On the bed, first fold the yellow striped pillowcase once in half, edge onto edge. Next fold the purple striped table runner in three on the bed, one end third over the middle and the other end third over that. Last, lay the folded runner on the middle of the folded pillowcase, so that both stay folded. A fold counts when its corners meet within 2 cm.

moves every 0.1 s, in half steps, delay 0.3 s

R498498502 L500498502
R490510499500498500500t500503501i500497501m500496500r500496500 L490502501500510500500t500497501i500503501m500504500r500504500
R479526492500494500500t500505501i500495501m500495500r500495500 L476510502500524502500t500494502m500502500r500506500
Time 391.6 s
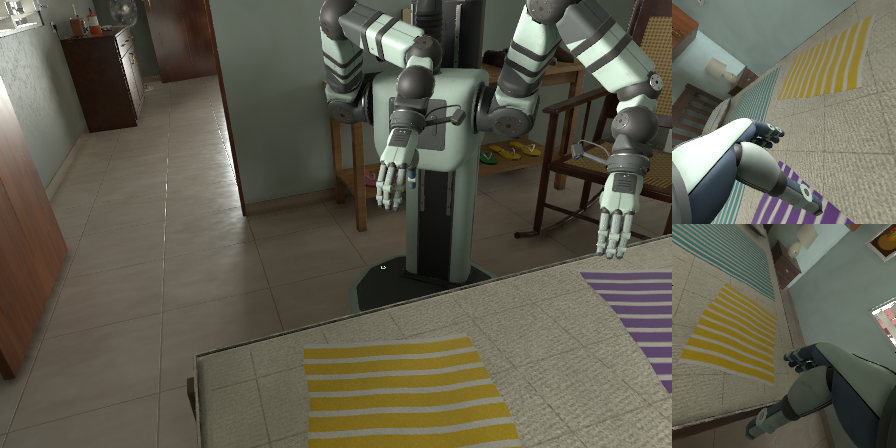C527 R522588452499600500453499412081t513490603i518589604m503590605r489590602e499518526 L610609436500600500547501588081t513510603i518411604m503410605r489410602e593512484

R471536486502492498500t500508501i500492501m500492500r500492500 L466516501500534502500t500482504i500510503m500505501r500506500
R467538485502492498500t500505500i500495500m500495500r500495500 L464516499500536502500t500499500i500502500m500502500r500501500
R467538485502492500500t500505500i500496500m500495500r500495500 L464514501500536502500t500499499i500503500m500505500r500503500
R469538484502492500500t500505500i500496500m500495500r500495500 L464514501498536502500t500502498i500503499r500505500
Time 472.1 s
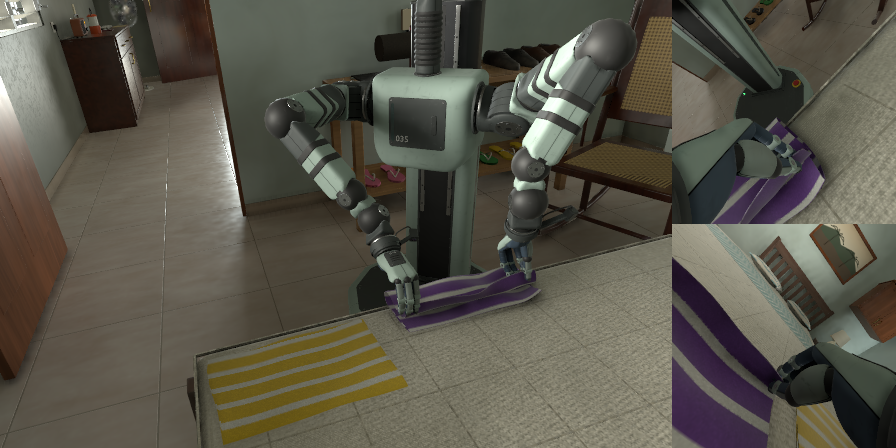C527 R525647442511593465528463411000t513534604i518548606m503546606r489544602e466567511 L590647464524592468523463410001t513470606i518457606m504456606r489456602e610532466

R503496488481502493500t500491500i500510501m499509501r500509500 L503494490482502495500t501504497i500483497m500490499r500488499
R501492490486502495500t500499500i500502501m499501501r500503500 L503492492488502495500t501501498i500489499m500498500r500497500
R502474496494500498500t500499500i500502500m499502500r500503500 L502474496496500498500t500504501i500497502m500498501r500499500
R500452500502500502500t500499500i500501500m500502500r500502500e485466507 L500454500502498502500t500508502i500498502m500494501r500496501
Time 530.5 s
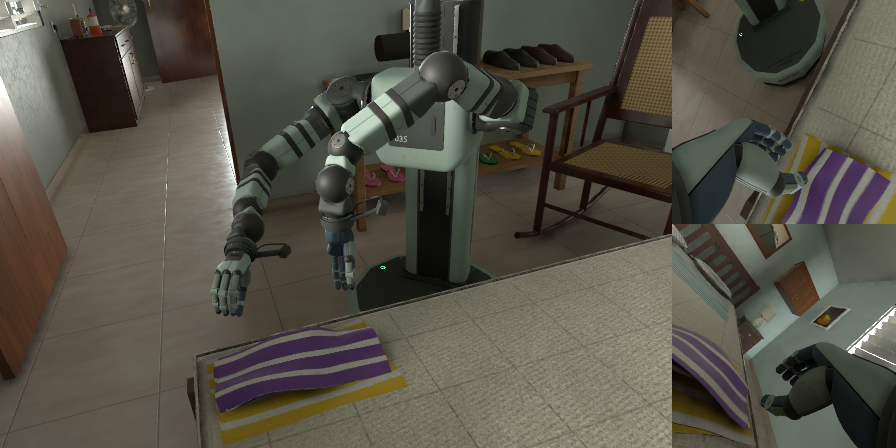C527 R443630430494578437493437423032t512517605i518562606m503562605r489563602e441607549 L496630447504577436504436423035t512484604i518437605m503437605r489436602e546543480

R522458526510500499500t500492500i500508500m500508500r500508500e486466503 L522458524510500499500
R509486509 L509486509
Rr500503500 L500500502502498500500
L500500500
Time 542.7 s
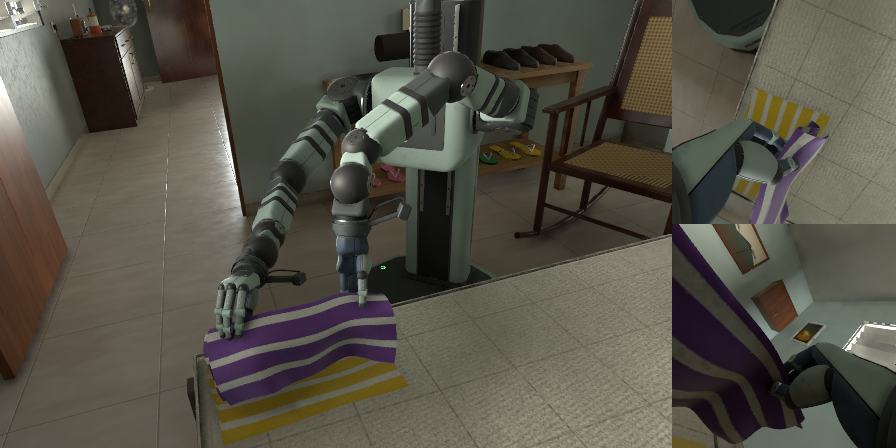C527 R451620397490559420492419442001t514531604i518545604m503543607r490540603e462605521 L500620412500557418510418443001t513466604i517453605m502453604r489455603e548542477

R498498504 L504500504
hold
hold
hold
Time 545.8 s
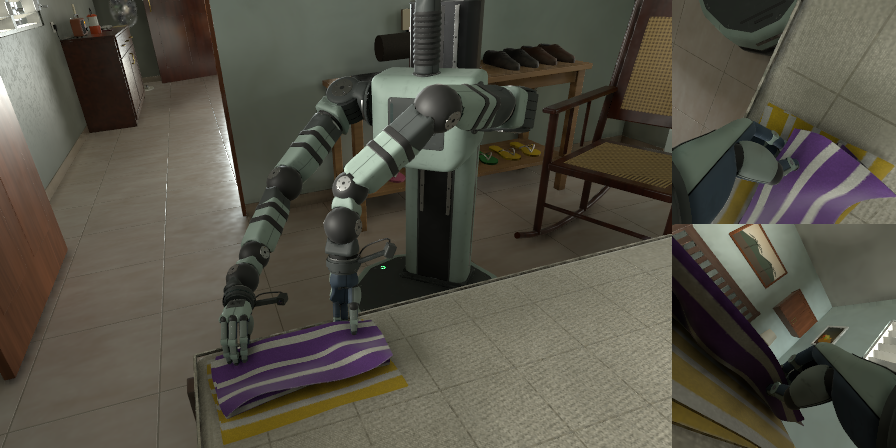C527 R445648414506564423504423436001t514530604i518545604m503542607r490540603e458612529 L495647428505562422515422439001t512466603i517452605m502453605r489455603e543556477

hold
R500478500504502502500e491496507 L506482500506502500500
R500448496510502501500e469482516 L506452498510504501500
R500428494516504501500e461466513 L508432493514506503500
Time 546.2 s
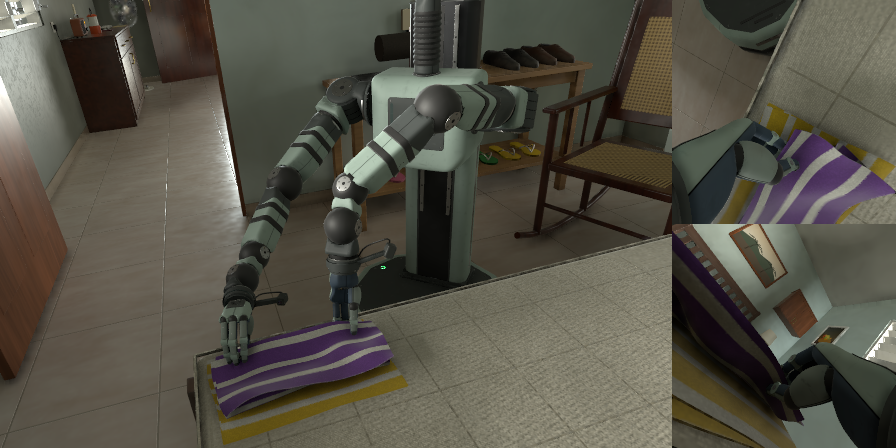C527 R445648414506564424504423436001t514530604i518545604m503542607r490540603e458612529 L495647428504562422515422439001t512467604i517453605m504454604r489456602e543557477

R501422492520506500500 L509426491518506503500
R505424486520506500500 L511428483520506504500
R506430477522508500500 L512434475521506506500
R511440465520510500500 L515444465517506509500
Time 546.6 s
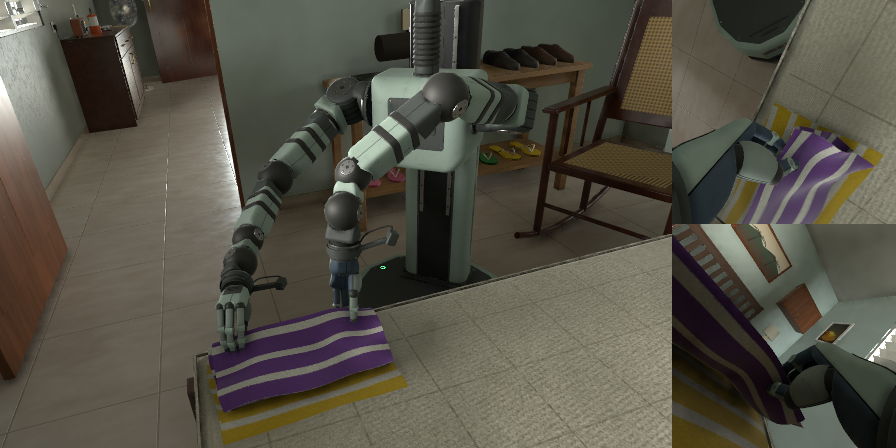C527 R445639413504569428504428431001t514530604i518545604m503542607r490540603e453609532 L496639428502567426513427433001t512466604i517453605m504454604r489456602e546551476

R514454455516512501500 L521456456513506509500
R516470451512512499500 L522472450509504507500
R516482449508514499500 L522486448504504506500
R513492457504512500500 L521494456502502506500
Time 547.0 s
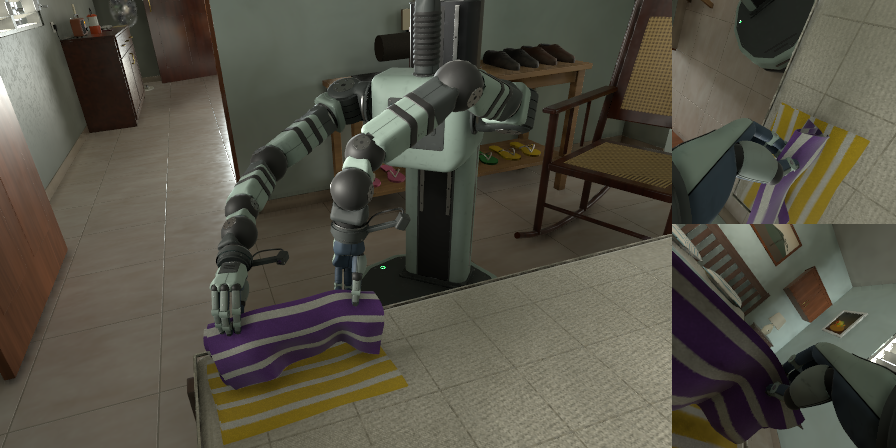C527 R447624407500580440499440420001t514530604i518545604m503542607r490539603e451597527 L498624421495577437513438423001t512466604i517453605m504454604r489456602e551546473

R510502469502510500500 L516502469e505520488
R508504475502508502500 L512504475
R505502488e583470455 L511504485
Re544482478 L509502493
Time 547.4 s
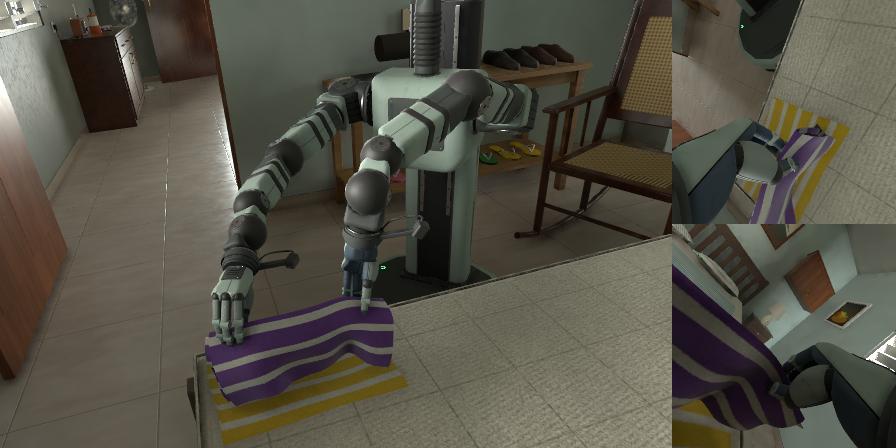C527 R450622396496583444493444418001t514530605i518545604m503542607r490540603e462589515 L501621411490579440514441420001t512466604i517453605m504454605r489456602e554549470

hold
hold
R497498508
hold
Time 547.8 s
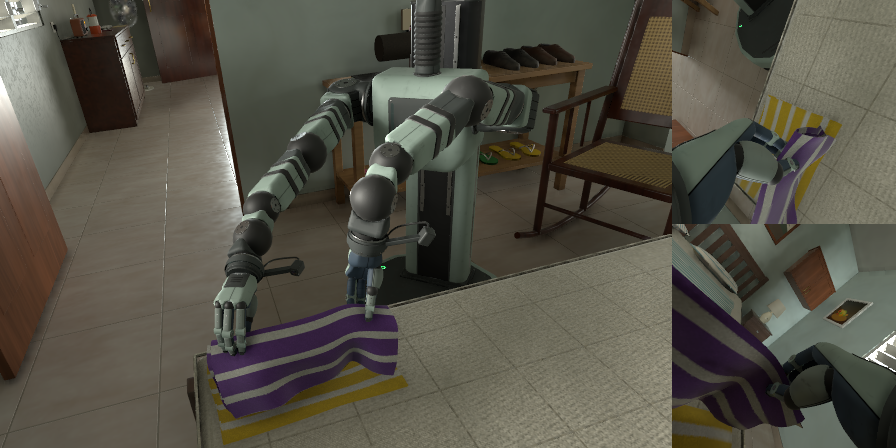C527 R452622393494583444491444418001t514530605i518545604m503542607r490540603e476584507 L502622408490579440514441420001t512466604i517453605m504454605r489456602e554552469

hold
hold
hold
hold
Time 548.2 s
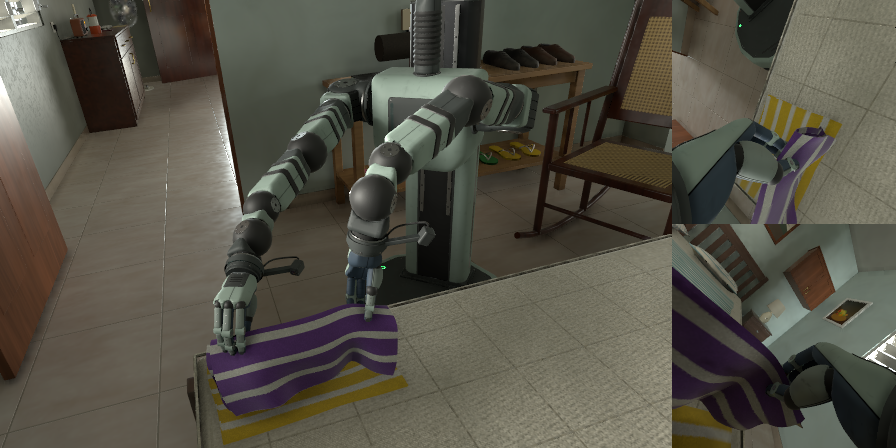C527 R451622393494583444491444418001t514530605i518545604m503542607r490540603e477584506 L502622408490579440514441420001t512466604i517453605m504454605r489456602e554551468

hold
hold
hold
R497506508500504500500 L504504504
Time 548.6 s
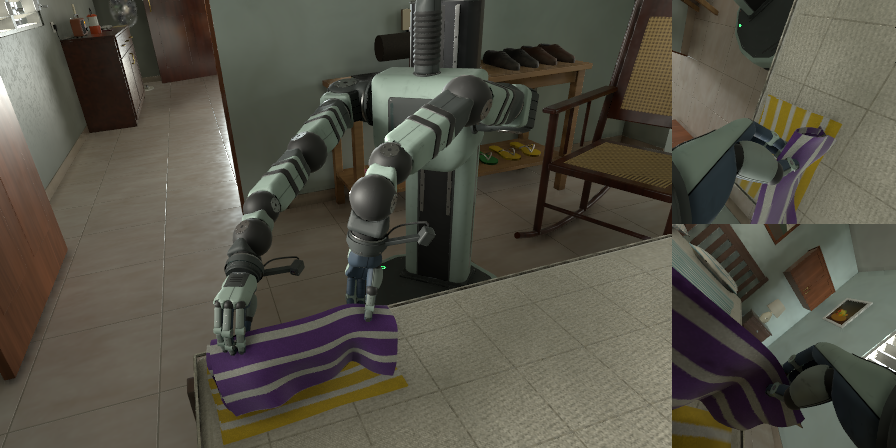C527 R451622393494583444491444418001t514530605i518545604m503542607r490540603e477584506 L502622408490579440514441420001t512466604i517453605m504454605r489456602e554551468

R497510508500502500500e512514501 L504510504
R497510508500500500500e510516501 L504514504
R497508510500498502500e496516502 L504514504
R497510512500498502500e490514505 L504514506502498500500
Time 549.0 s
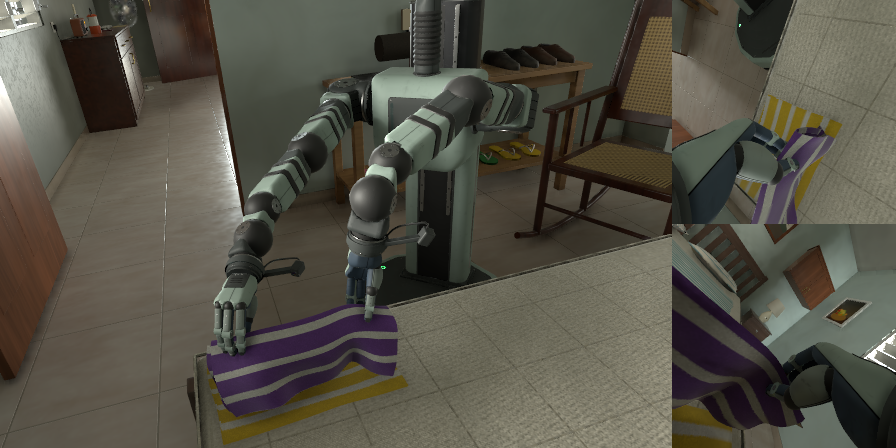C527 R451623393493583444490444418001t514530605i518545604m503542607r490540603e477584506 L502622408490579440514441420001t512466604i517453605m504454605r489456602e554552468

R495520518502494502500e492518505 L503518510506496498500
R492524523504490504500e489516507 L499522514510494495500
R488522529507486508500e449494520 L494522527511492493500
R485516539507482509500 L491516537511492491500
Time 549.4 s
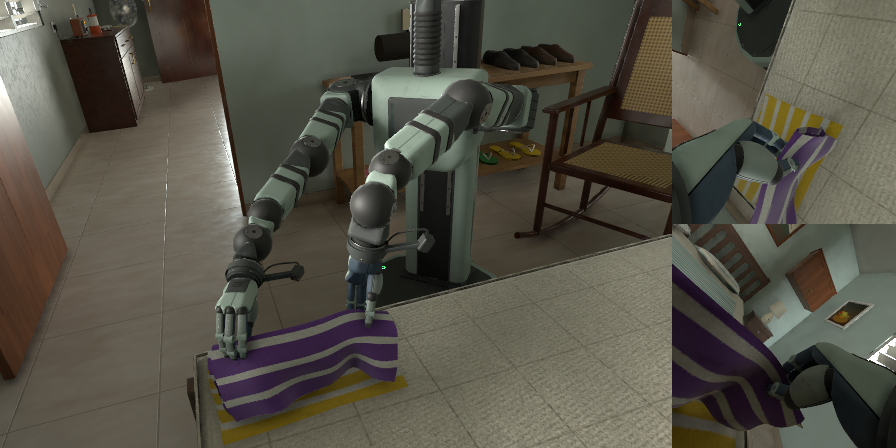C527 R451625393494583444494444417001t514530605i518545604m503542607r490540603e477587507 L502626408491580440515442420001t512466604i517453605m504454605r489456602e554553468

R482510552507480509500 L490512545511490491500
R481510560507478513500 L486512553513486491500
R481512564507476513500 L485514559513486489500i499524487
R479516568505478512500 L483516564509488489500
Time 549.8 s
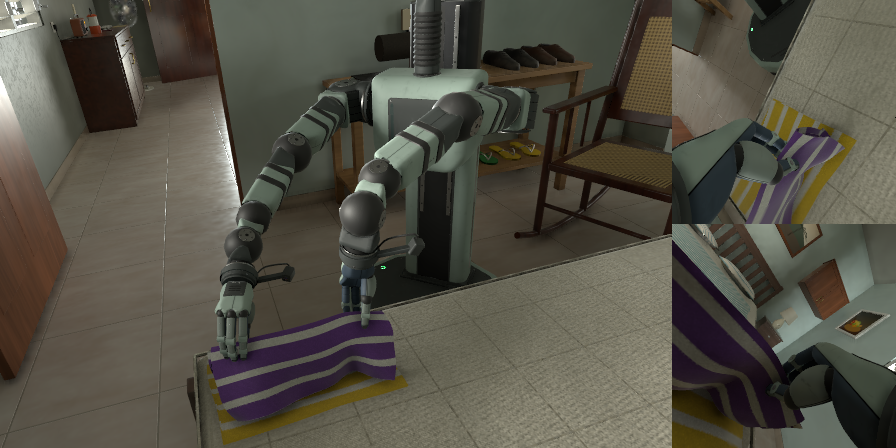C527 R449630399496585447507447415001t515530605i518545604m503542607r490539603e468585511 L500630414499585447516448416001t512466604i517453605m504454604r489456602e550559469

R479518568501482510500 L483518566503490492500
R481522564494490504500 L485522561494494494500
R484526555488494497500 L488528555488498495500
R487532541479496494500 L491530541479500494500
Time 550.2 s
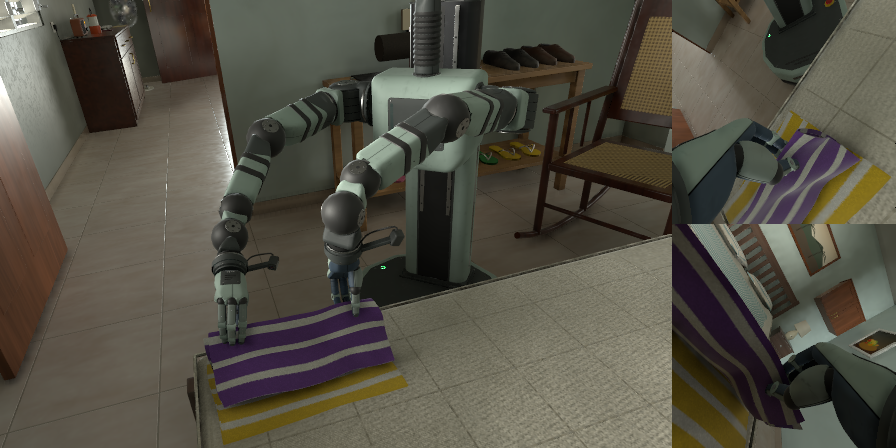C527 R445633412496586449525452416000t515530605i518545604m503541606r490539602e453578520 L496633426510588454521453414001t513466604i517453606m504454604r489457602e546560473

R490536529473496492500 L494534529471500492500
R493536519471496492500 L499536518469500492500
R495532510476496496500 L503530508475500494500
R498518506486498497500i498479489 L504516504486500497500
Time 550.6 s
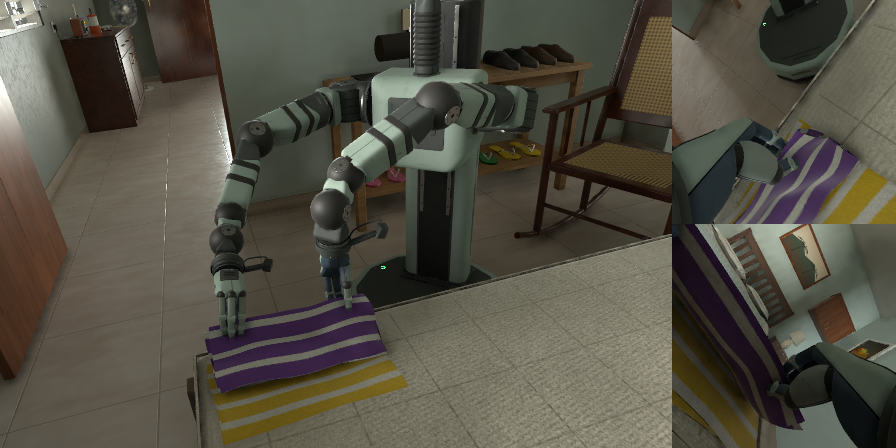C527 R442638421500580439528442424000t515530604i518545604m503541606r490538602e444582529 L493639436514581444519442421001t513466604i517453606m505454604r489457602e542555477

L504506502
hold
hold
hold
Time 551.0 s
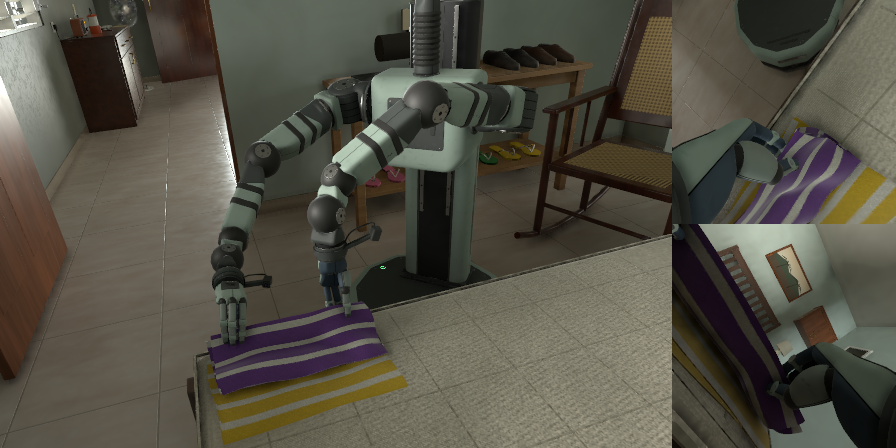C527 R442644422504570429528431433000t515531604i518546605m503542606r490538602e447595530 L493643437517572432517430430001t513467604i517453605m505454604r489457602e538555482

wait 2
R500510500494502496500 L506512500492502501500
R502518496487502493500 L508522497484506501500e498512498
R503522490487504493500 L509522493484506501500e500514494
R503518488489506493500 L511518487488506503500e503512490
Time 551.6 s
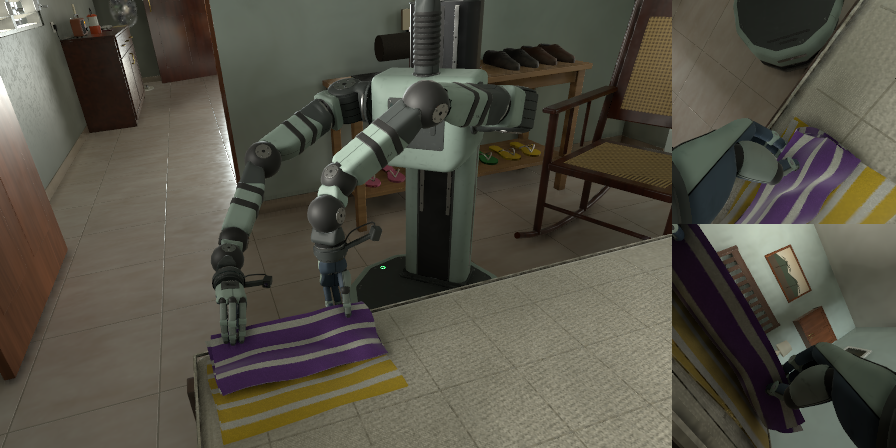C527 R442643422504569428528430434000t515531604i518546605m503542606r490538602e447595531 L493643437517571432517430431001t513467604i517453605m505454604r489457602e538555482

R505510484493508492500e572548470 L515516481490508505500
R507512481497508492500e566530469 L514514477492508505500
R504512480502506496500 L512510477
R503508482502504498500i498478488 L514506477
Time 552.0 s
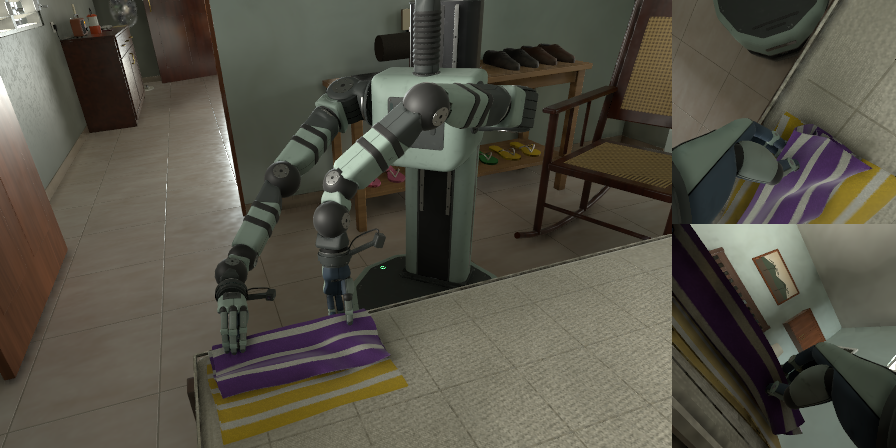C527 R443647419506562422522423440000t515531604i518546605m503542606r490538602e458608526 L494647434512564424516423438001t512467604i518454605m505454605r489455603e538556482

R499504484502504500500e520476474 L512502479
R505500490e514472471 L513502483
R510498497500500500500e507478483 L511502491500500500500
hold
